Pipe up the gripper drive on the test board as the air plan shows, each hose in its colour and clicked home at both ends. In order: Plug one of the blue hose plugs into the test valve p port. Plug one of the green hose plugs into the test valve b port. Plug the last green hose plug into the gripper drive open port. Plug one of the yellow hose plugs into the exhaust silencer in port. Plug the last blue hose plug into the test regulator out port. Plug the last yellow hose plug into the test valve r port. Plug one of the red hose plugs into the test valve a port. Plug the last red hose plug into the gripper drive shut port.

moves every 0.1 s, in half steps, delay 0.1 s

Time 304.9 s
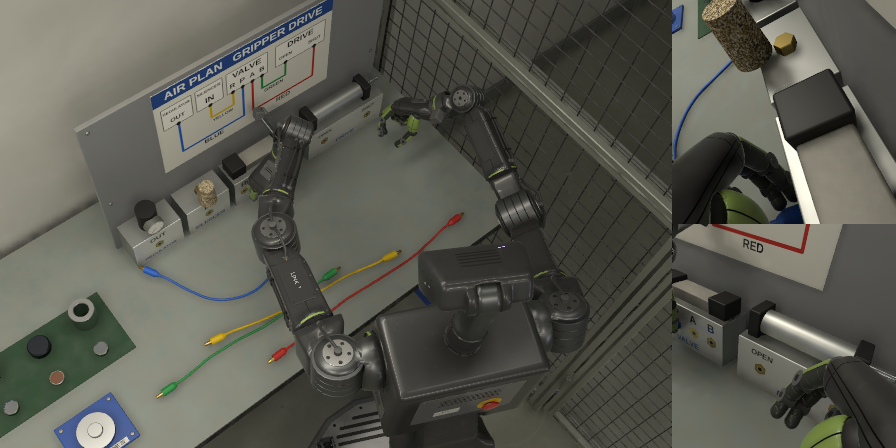C561 R563930548465589470423491563030t515525624i524570625m506570625r490540566l479539559e627901480 L485949521503597525566480573020t512470624i523436626m507435626r490458560l479459554e496888452

Lt502504500i500496500r500501504
Lm500501500r500501503l500501502
Li500501500r500500502l500500501
R497498491497500499500 L502490493r500500502l500500501
R488502479495498498500 L503468484r500500501
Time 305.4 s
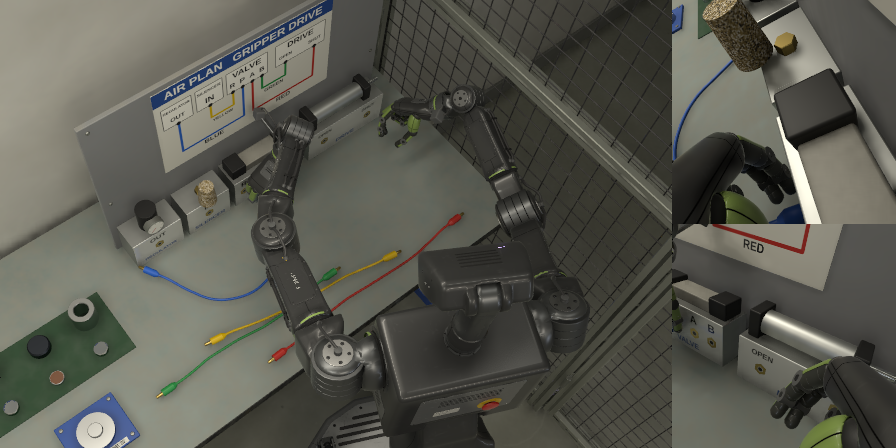C561 R563929548465589470423491563030t515525624i524570625m506570625r490540566l479539559e628901480 L485949521502597525566480572031t515476624i524430625m506430625r490460565l478461558e496888452

R482508466490496495500 L508448474503502501500
R477510457482496491500 L517442462505510502500e444480473
R472512455477494489500 L523448456508518506500e440480468
R470512451476494487500 L523464462509526507500
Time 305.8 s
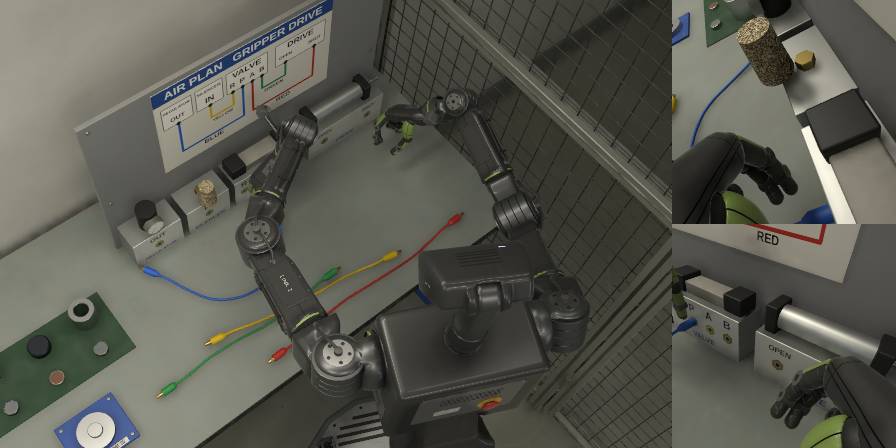C561 R559931542469587462421499562030t515525624i524570625m506570625r490540566l479539559e626902479 L487940516502596527568479570031t515476624i524431625m506431625r490460566l478461559e486885448

R470514451476494487500 L524482472507532508500
R475510458482496489500 L525488481508532510500
R482508466487496492500 L526490483508532512500
R493504479 L524492485508534512500
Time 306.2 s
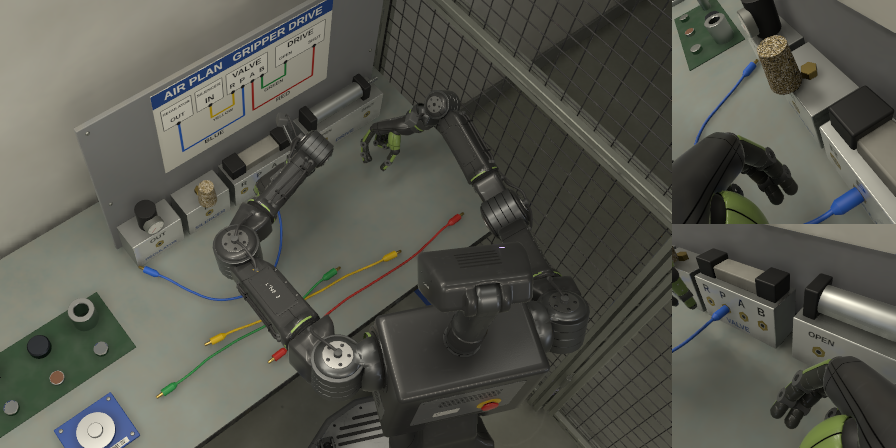C561 R553934532479582447420516557030t515525624i524570625m506570625r490540566l479539559e619900479 L492935510502594533583480552031t515476624i524431625m506431625r490460566l478461559e477883442

L525492487508534512500
L525492487506532513500
L528494488505532513500e491492493
L527494486505532513500e491492493
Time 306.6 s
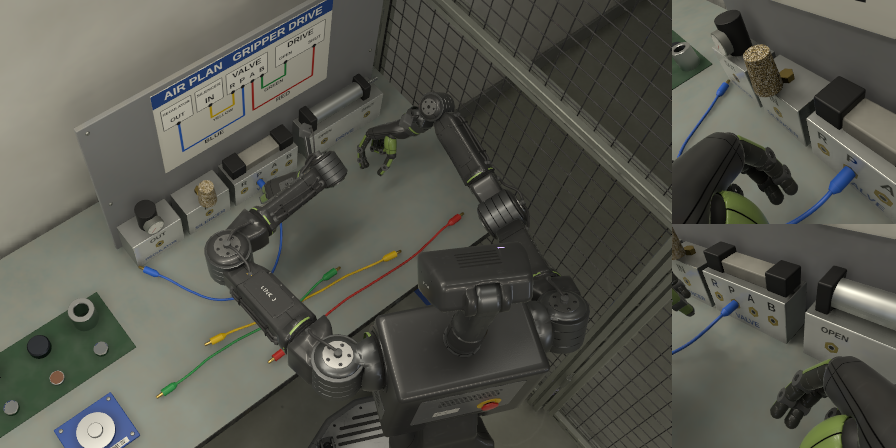C561 R552935530481581444419519556030t515525624i524570625m506570625r490540566l479539559e618901479 L498934508503593538595486528031t515476624i524431625m506431625r490460566l478461559e473883439

L528494482505532513500e491492493
L531498474503534514500e491494493
L532498470502534512500
L534498463500534513500
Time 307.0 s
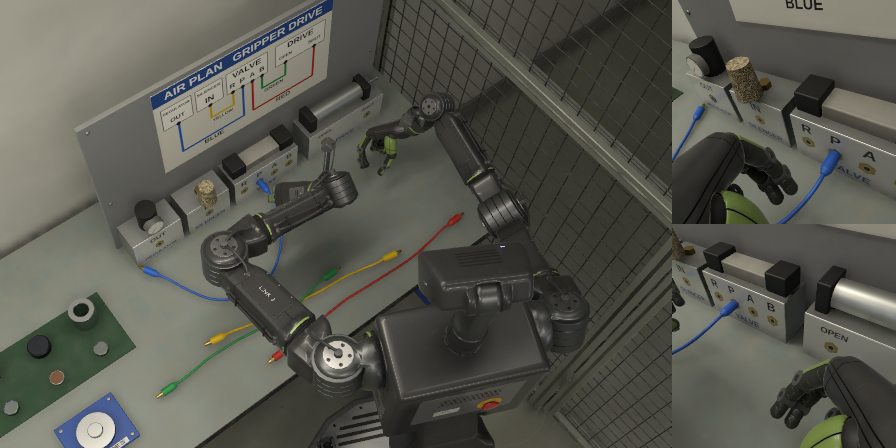C561 R552935530481581444419519556030t515525624i524570625m506570625r490540566l479539559e618900479 L504933504503592540600495503031t515476624i524431625m506431625r490460566l478461559e471881437

L534498458498534511500
L534500452498532511500
L535504448496534512500e490496491
L535506443495534510500e490494491
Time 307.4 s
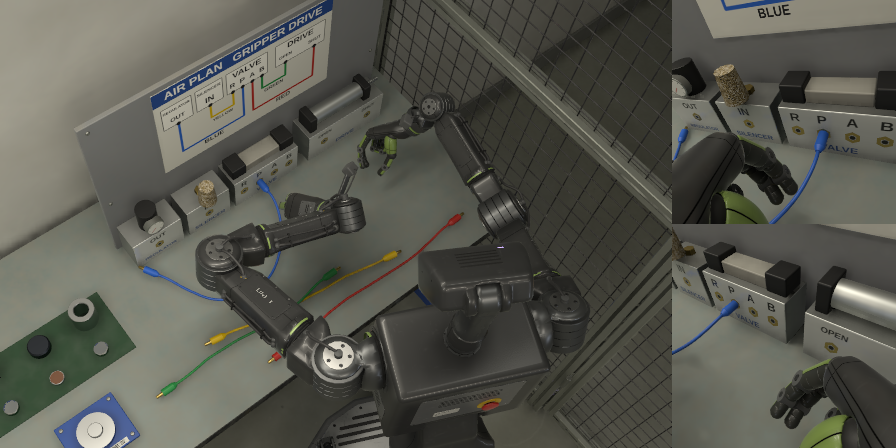C561 R552935530481581444419519556030t515525624i524570625m506570625r490540566l479539559e618900479 L511933495505592538597504477031t515476624i524431625m506431625r490460566l478461559e469880435

L535508443494534508500e493494492
L533512442493534509500
L532518445490534508500
L527526450490534508500
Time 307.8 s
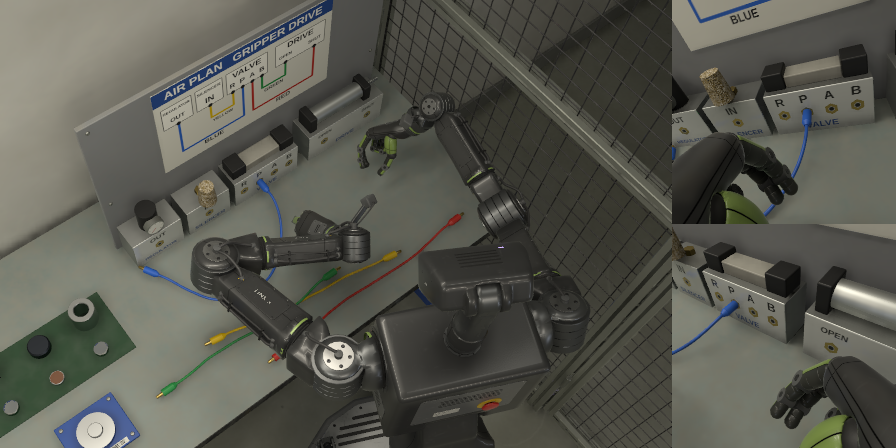C561 R552935530481581444419519556030t515525624i524570625m506570625r490540566l479539559e618900479 L518936483507594532587509452031t515476624i524431625m506431625r490460566l478461559e467879433

L523530458492534507500
L520536466491534505500
L518542473491532503500e492508488
L516544478491524503500e496510495
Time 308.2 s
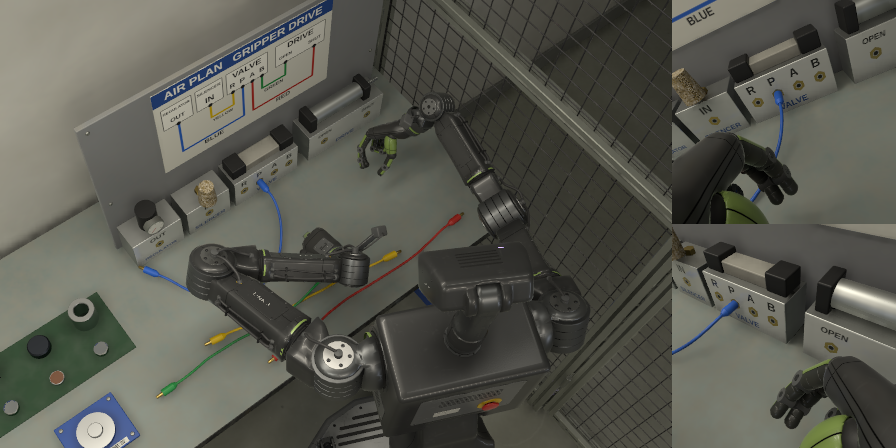C561 R552935530481581444419519556030t515525624i524570625m506570625r490540566l479539559e618900479 L524943473510597523571509431031t515476624i524431625m506431625r490460566l478461559e465882430

L512540485492516503500e502512499
L507524491
hold
hold
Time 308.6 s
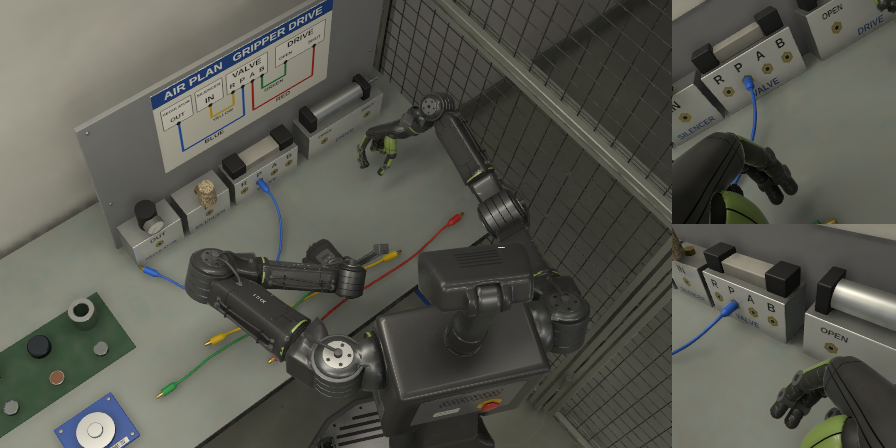C561 R552935530481581444419519556030t515525624i524570625m506570625r490540566l479539559e618900479 L526951470511598516562506421031t515476624i524431625m506431625r490460566l478461559e465884430

hold
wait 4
R503496497 L507502502t500496500i500505500m500505500
L515508505
R503498497 L522514507500498500500t500496500i500506500m500505500
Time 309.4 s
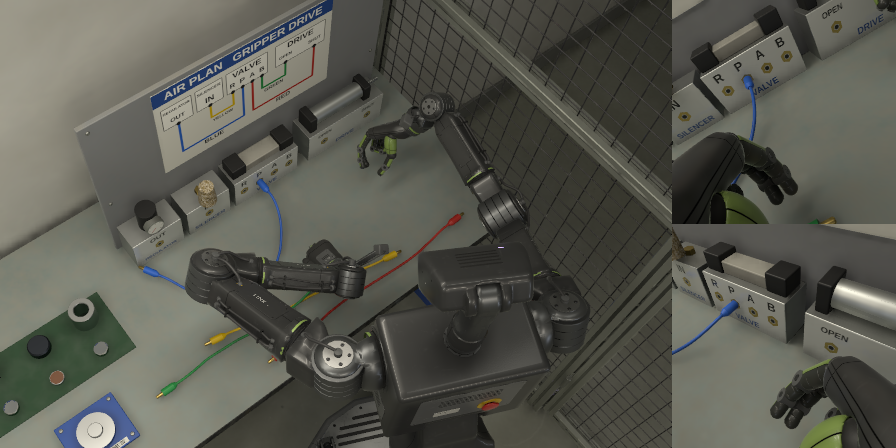C561 R552935530481581444419519556030t515525624i524570625m506570625r490540566l479539559e618900479 L526951470511598516562506422029t515475624i524431626m506431625r490460566l478461559e465884430

L524516509t500496500i500506500m500505500
L522520509500498500500t500496500m500504500
L518522509500498500500t500496500
L513520506t500499500m500501500
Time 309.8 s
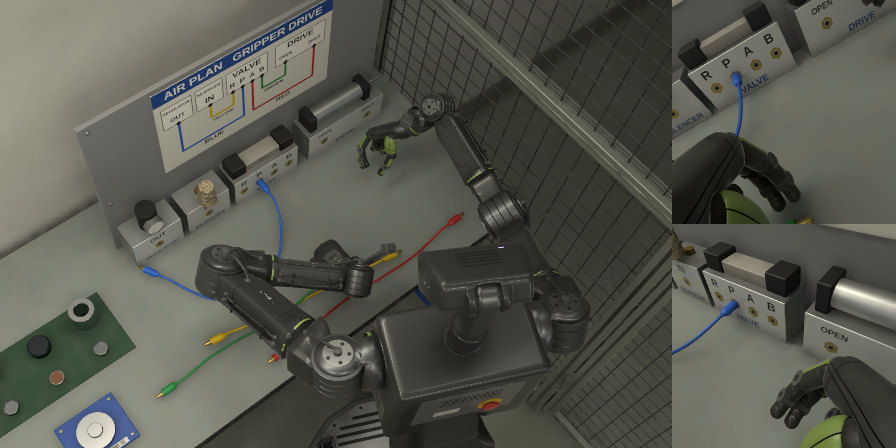C561 R552935530481581444419519556030t515525624i524570625m506570625r490540566l479539559e618900479 L531956472511598516563506422017t515470624i524439626m506438625r490460566l478461559e470888434

L507516502t501495499i500503499m500503499r500500499l501500500e512506509
L504518501t500498500i500499500m500501500r500500501
L502518499t501495499i500502499m500503499r500500499
L501512497t500501500i500498500m500499500r500500501
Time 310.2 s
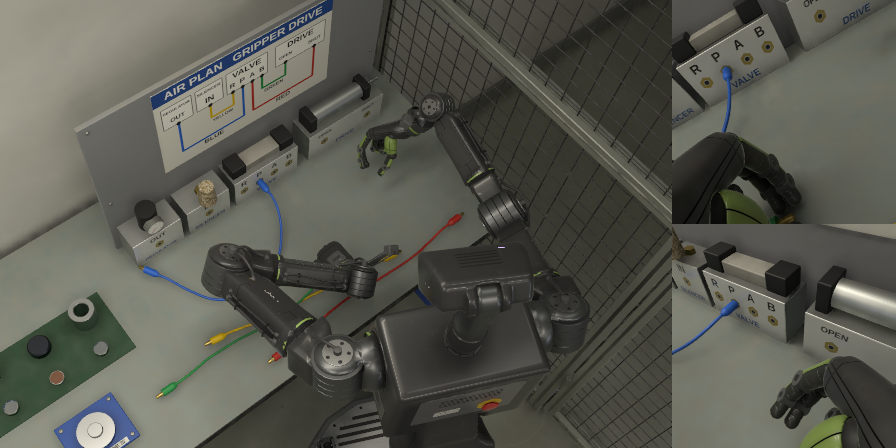C561 R552935530481581444419519556030t515525624i524570625m506570625r490540566l479539559e618900479 L532960473511598516563506423010t515466624i524441625m506441625r490460566l479461559e472891436

Lt500501501i500499500m500498501
Lt500502501
Lt500500501i500501500m500500501
Lt500498499i500503499m500501500r500500499
L499502498t500501500i500500499m500498501
